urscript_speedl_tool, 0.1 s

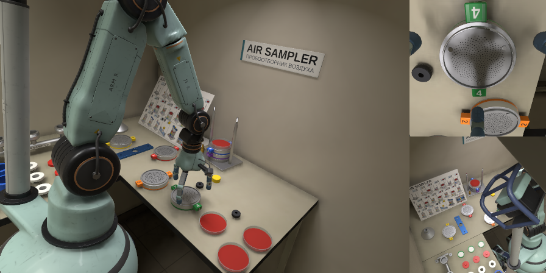R -3 523 675, 0 100 0, -98 0 -19, 126, tips 0 -71 147, 61 35 147, -62 35 147. Base. Camera 586, 4 43 90, 99 -10 0

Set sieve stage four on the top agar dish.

speedl(in_tool([-0.035, 0.027, 0.040, 0.00, -0.01, -0.09]), a=5)
rq_move(28)
set_thumb([0.000, 0.000, 0.000])
set_index([0.000, 0.000, 0.000])
set_middle([0.000, 0.000, 0.000])
set_base([0.000, 0.000, 0.00])
